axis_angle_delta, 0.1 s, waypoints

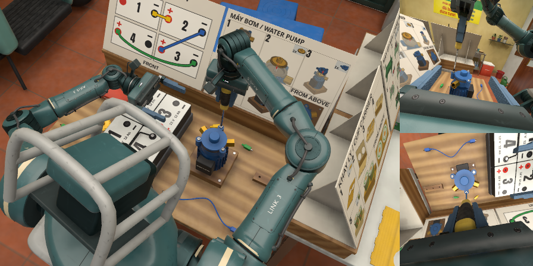R 508 -22 315, 0 1 -100, -5 100 1, 29. L 466 128 244, 0 -100 0, -100 0 0, 110. Base. Camera -98 -231 1163, 48 22 -85, 47 -88 3

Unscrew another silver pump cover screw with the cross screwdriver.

right position: 0.1 0.0 -0.5; rotation: -0.06 0.11 0.99 0.7; gripper: 0.0
left position: -0.1 -0.1 0.0; rotation: -0.22 -0.65 -0.73 0.4
base: 0.0 0.0 0.0
